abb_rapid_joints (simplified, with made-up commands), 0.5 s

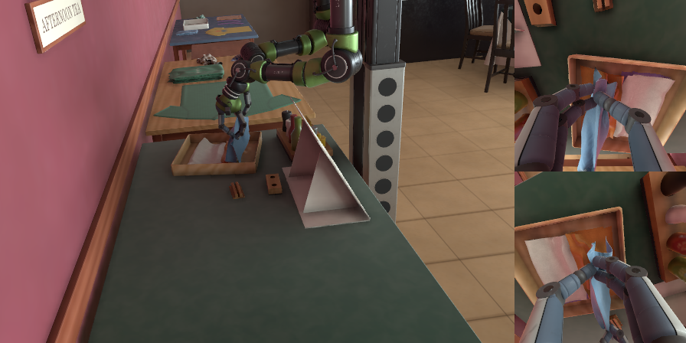R joints -19 -23 112 -25 -59 -138, 356 -165 150, -4 0 -100, -96 27 4, 0, tips 0 -14 144, 12 -2 144, -12 -3 145. L joints -36 -9 98 -19 -55 -148, 403 19 135, -4 0 -100, 98 -18 -4, 0, tips 0 0 143, 12 -16 144, -12 -11 146. Torso joints 840. Base. Camera 450 1635 743, -7 -90 -42, -99 11 -7
T_ROB_R: MoveAbsJ [-19.3,-23.2,111.7,-24.6,-58.8,-138.1], v10, fine, tool0;
T_ROB_R: g_MoveTo 0.0;
T_ROB_R: Set_thumb [0.0,-14.3,143.7];
T_ROB_R: Set_index [11.5,-2.1,144.3];
T_ROB_R: Set_middle [-11.5,-2.9,144.9];
T_ROB_L: MoveAbsJ [-36.0,-8.7,97.5,-18.7,-55.2,-148.4], v10, fine, tool0;
T_ROB_L: g_MoveTo 0.0;
T_ROB_L: Set_thumb [0.0,-0.5,142.7];
T_ROB_L: Set_index [11.5,-16.4,143.9];
T_ROB_L: Set_middle [-11.5,-10.5,146.5];
Set_torso [840.3];
Set_base [0.0,0.0,0.0];

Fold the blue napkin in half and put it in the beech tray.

T_ROB_R: MoveAbsJ [-17.2,-25.4,110.0,-21.3,-57.3,-140.3], v80, fine, tool0;
T_ROB_R: Set_thumb [0.0,-0.5,137.9];
T_ROB_R: Set_index [11.5,-10.9,139.5];
T_ROB_R: Set_middle [-11.5,-14.0,139.2];
T_ROB_L: MoveAbsJ [-39.3,-8.7,94.4,-19.1,-56.8,-144.9], v80, fine, tool0;
T_ROB_L: Set_thumb [0.0,-14.3,134.7];
T_ROB_L: Set_index [11.5,-12.5,142.9];
T_ROB_L: Set_middle [-11.5,6.4,139.4];
